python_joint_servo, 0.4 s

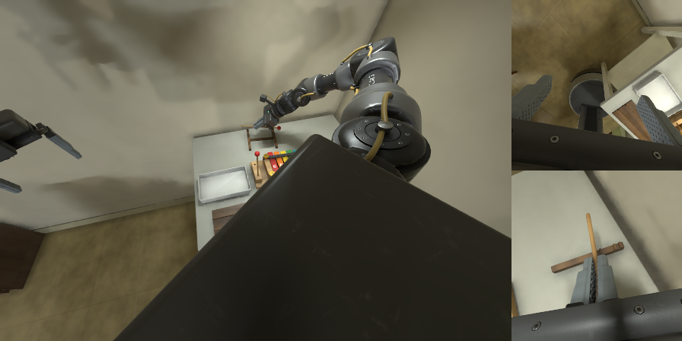R joints 78 77 -119 86 -9 15 -116, 522 -543 96, 58 36 -74, 62 -78 11, 5. L joints 116 6 -109 72 -83 30 153, 589 102 373, 0 0 -100, 0 -100 0, 110. Torso joints 792. Base. Head -49 57. Camera 96 -53 694, 36 -41 -84, -75 -66 0
right.servo_j([1.367, 1.349, -2.083, 1.502, -0.154, 0.259, -2.021])
right.gripper.move(0.005)
left.servo_j([2.032, 0.107, -1.908, 1.254, -1.454, 0.522, 2.670])
left.gripper.move(0.110)
torso.move(0.792)
base.move(0.000, 0.000, 0.000)
head.move(-0.851, 1.001)

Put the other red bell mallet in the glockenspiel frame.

right.servo_j([1.415, 1.415, -2.006, 1.602, -0.321, 0.306, -1.610])
right.gripper.move(0.004)
head.move(-0.849, 1.001)
